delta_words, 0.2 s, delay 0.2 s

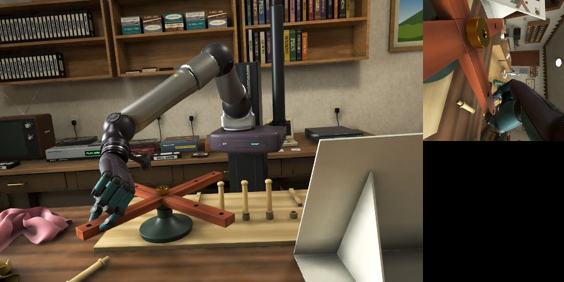R -238 248 532, -47 71 -53, 74 0 -67, 12, tips 16 29 124, 18 67 125, 6 44 70, -10 40 62, -21 40 55. Base. Camera 348, -1 19 98, 100 7 0

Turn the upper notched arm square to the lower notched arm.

R right 20 down 1 near 15 ccw 9 close 12t501518495i499481494m500500495r500501496l500502497 B500500500
